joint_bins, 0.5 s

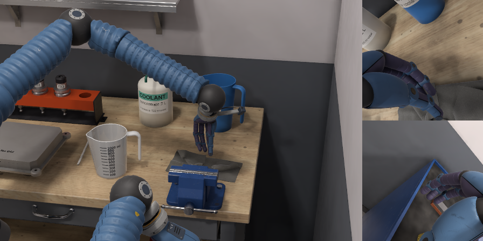R joints 83 29 -78 119 51 -98 82, 633 17 1066, 0 0 -100, 100 0 0, 116, tips 15 -27 139, 23 111 142, 6 111 142, -11 111 137. L joints -41 110 22 97 80 -88 136, 595 724 967, 7 -12 -99, 43 -89 13, 18, tips 15 -25 144, 23 -58 142, 6 -58 142, -10 -59 137. Torso joints 409. Camera 822 -965 1993, -16 87 -47, 98 18 -1

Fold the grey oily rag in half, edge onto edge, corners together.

128 128 128 128 128 128 128 255 128 128 128 128 128 128 128 128 128 128 128 128 117 134 133 109 156 121 161 40 128 128 128 128 128 128 128 128 128 128 128 128 128
